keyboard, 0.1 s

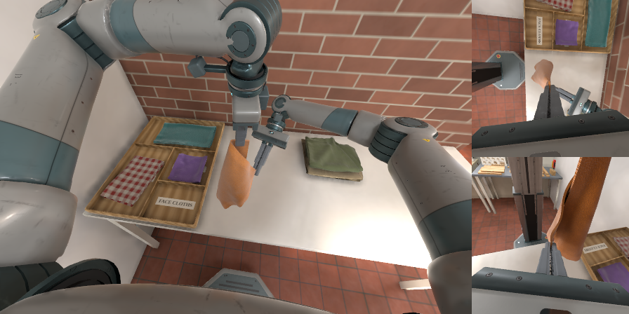R 73 522 362, -39 61 -68, -87 0 50, 3. L 11 320 325, -4 99 17, -3 -17 99, 3. Base. Head 8 50. Camera 1577, 0 77 64, 100 0 0

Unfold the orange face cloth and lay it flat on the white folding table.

R> z3 L> x3
